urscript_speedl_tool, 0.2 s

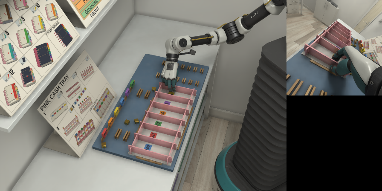R 129 1214 1291, 8 98 -16, -31 -12 -94, 12, tips 15 33 124, 23 59 125, 7 60 125, -10 42 58, -22 41 53. Base. Camera 1261, -2 70 71, 100 2 0

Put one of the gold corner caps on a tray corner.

speedl(in_tool([0.005, 0.006, -0.050, 0.00, 0.00, 0.00]), a=5)
rq_move(221)
set_thumb([0.000, 0.000, 0.000])
set_index([0.003, 0.006, 0.000])
set_middle([0.000, 0.000, 0.000])
set_ring([0.000, -0.006, 0.021])
set_little([0.001, -0.005, 0.014])
set_base([0.000, 0.000, 0.00])
